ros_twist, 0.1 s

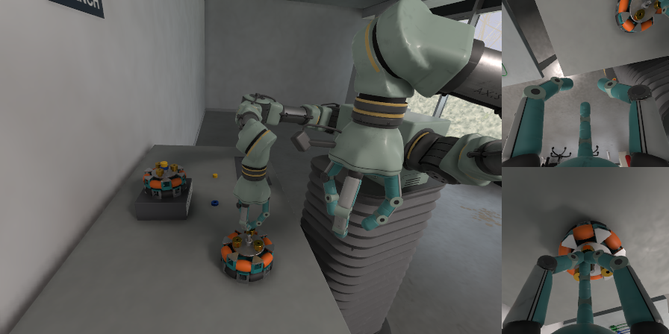R 519 51 105, 0 0 -100, -23 97 0, 0, tips 0 -10 145, 6 1 143, -5 2 143. L 483 312 301, 1 1 -100, 0 -100 -1, 44, tips 0 30 146, 26 -15 147, -26 -15 147. Base. Camera 756 523 513, -40 -82 -41, -91 41 7

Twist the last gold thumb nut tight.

right_twist: {linear: {x: 0.000, y: 0.000, z: 0.000}, angular: {x: -0.01, y: -0.01, z: -2.04}}
right_gripper: {position: 0.000}
right_thumb: {thumb_x: 0.000, thumb_y: 0.012, thumb_z: -0.008}
right_index: {index_x: -0.008, index_y: -0.009, index_z: -0.009}
right_middle: {middle_x: 0.000, middle_y: 0.000, middle_z: 0.000}
left_twist: {linear: {x: 0.000, y: 0.000, z: 0.000}, angular: {x: 0.00, y: 0.00, z: 0.00}}
left_gripper: {position: 0.044}
left_thumb: {thumb_x: 0.000, thumb_y: 0.000, thumb_z: 0.000}
left_index: {index_x: 0.000, index_y: 0.000, index_z: 0.000}
left_middle: {middle_x: 0.000, middle_y: 0.000, middle_z: 0.000}
cmd_vel: {linear: {x: 0.000, y: 0.000}, angular: {z: 0.00}}
